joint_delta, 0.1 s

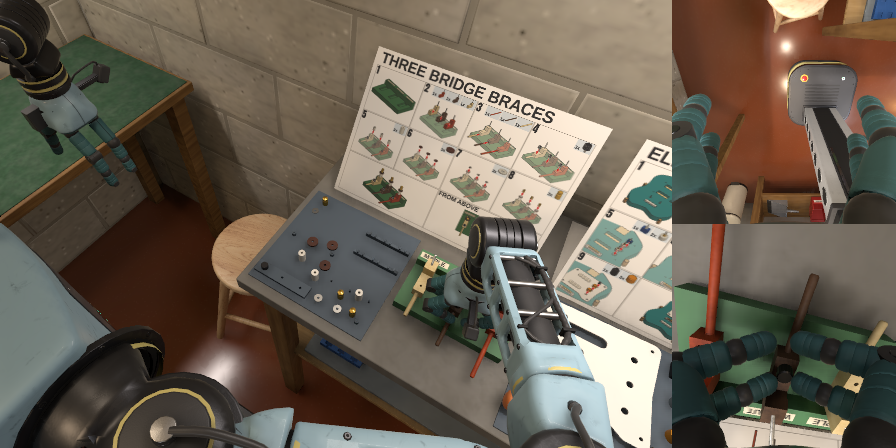R joints 78 71 -94 96 84 -75 -79, 461 -381 888, 0 0 -100, -26 97 0, 8, tips 19 -12 109, 19 12 109, -19 13 109, -19 -13 109. L joints -7 126 13 140 -62 66 -39, 318 250 1047, 0 0 -100, 0 -100 0, 112, tips 19 66 131, 19 -66 131, -19 -66 131, -19 66 131. Torso joints 729. Base. Camera 93 -344 1553, 51 29 -81, 52 -86 2

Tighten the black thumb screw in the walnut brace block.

R533497463482515507208492t500505500i500495500m500495500r500505500 L502500501499503502499500 T499 B500500500
